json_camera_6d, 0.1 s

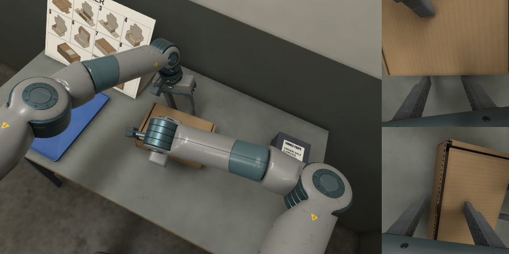R -71 65 803, -3 18 98, 35 -92 18, 74. L -26 -56 896, 19 57 80, -93 -16 33, 60. Camera 806, 14 -49 -86
{"right": {"position": [-0.071, 0.065, 0.803], "rotation": [-0.938, -0.344, 0.038, 0.345, -0.922, 0.176], "gripper": 0.074}, "left": {"position": [-0.026, -0.056, 0.896], "rotation": [-0.313, 0.803, -0.507, -0.932, -0.156, 0.329], "gripper": 0.060}}

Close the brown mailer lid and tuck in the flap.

{"right": {"position": [-0.072, 0.067, 0.806], "rotation": [-0.939, -0.343, 0.037, 0.343, -0.921, 0.185], "gripper": 0.074}, "left": {"position": [-0.027, -0.056, 0.896], "rotation": [-0.313, 0.803, -0.507, -0.932, -0.155, 0.329], "gripper": 0.060}}
